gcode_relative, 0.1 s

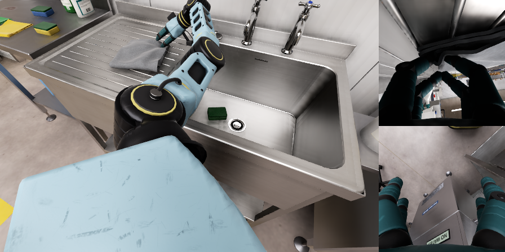R 416 -247 1033, 0 0 -100, 0 100 0, 112, tips 19 -66 131, 19 66 131, -19 66 131, -19 -66 131. L 217 816 926, -60 43 -68, -69 -71 15, 1, tips 17 9 132, 19 -9 132, -19 -5 132, -19 5 132. Camera 75 64 1303, 20 56 -80, 94 -34 0

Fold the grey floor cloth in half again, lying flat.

T1 G91 G1 X-0.3 Y-0.3 Z0.1
T2 G91 G1 X-2.1 Y-3.3 Z22.0 A0.5 B-0.1 C0.1 S0.0
